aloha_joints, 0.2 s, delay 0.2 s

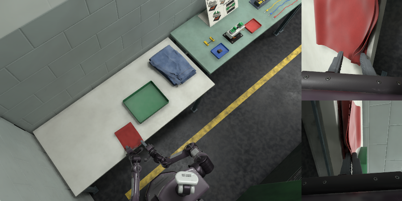R joints 27 18 -97 65 64 -26 -39, 538 -53 20, 98 8 -21, 21 2 98, 3. L joints 12 19 -44 90 7 -54 -49, 560 79 32, 64 -6 -77, -77 0 -64, 39. Torso joints 817. Base. Camera 145 190 2206, 28 -23 -93, -62 -78 1
[0.207, 0.339, -0.766, 1.566, 0.129, -0.941, -0.857, 0.36, 0.465, 0.308, -1.690, 1.139, 1.120, -0.458, -0.674, 0.02, 0.817, 0.000, 0.000, 0.000]

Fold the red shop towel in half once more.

[0.205, 0.296, -0.683, 1.552, 0.000, -1.013, -0.843, 0.24, 0.465, 0.309, -1.690, 1.140, 1.120, -0.458, -0.674, 0.02, 0.817, 0.000, 0.000, 0.000]
